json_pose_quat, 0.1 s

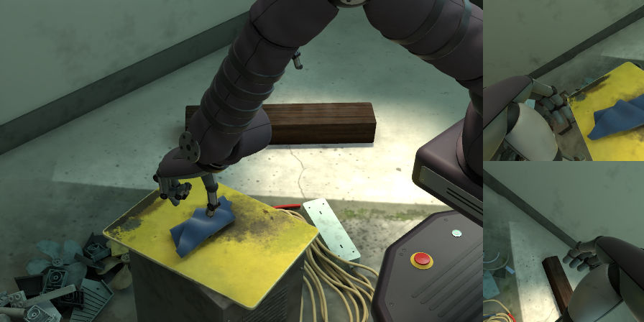R 678 53 548, 0 0 -100, 100 0 0, 114, tips 15 -24 137, 21 109 141, 4 109 141, -13 110 136, -28 111 118. L 442 488 540, 2 0 -100, -96 -27 -2, 51, tips 15 -5 140, 24 -70 141, 6 -70 141, -9 -32 70, -22 -31 63. Camera -376 1109 1524, 56 -51 -66, -67 -74 0
{"right": {"position": [0.678, 0.053, 0.548], "rotation": [0.000, -0.707, -0.707, 0.001], "gripper": 0.114, "thumb": [0.015, -0.024, 0.137], "index": [0.021, 0.109, 0.141], "middle": [0.004, 0.109, 0.141], "ring": [-0.013, 0.110, 0.136], "little": [-0.028, 0.111, 0.118]}, "left": {"position": [0.442, 0.488, 0.540], "rotation": [0.004, -0.797, 0.603, -0.007], "gripper": 0.051, "thumb": [0.015, -0.005, 0.140], "index": [0.024, -0.070, 0.141], "middle": [0.006, -0.070, 0.141], "ring": [-0.009, -0.032, 0.070], "little": [-0.022, -0.031, 0.063]}}

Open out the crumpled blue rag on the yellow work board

{"left": {"position": [0.467, 0.473, 0.503], "rotation": [0.010, -0.835, 0.550, -0.008], "gripper": 0.039, "thumb": [0.015, -0.014, 0.140], "index": [0.024, -0.066, 0.141], "middle": [0.006, -0.066, 0.141], "little": [-0.022, -0.031, 0.062]}}
